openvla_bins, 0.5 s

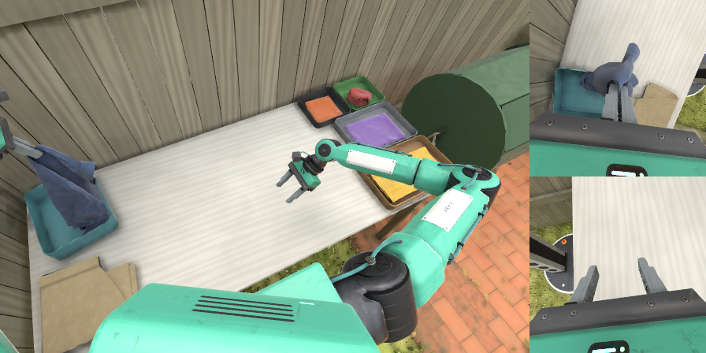R 70 53 970, -63 64 44, -44 -76 47, 60. L -599 -64 735, 26 33 90, 58 70 -43, 3. Base. Camera 1067, 2 -53 -85

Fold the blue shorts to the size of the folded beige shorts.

143 102 136 115 103 143 139 163 88 81 140 149 130 0 128 128 128
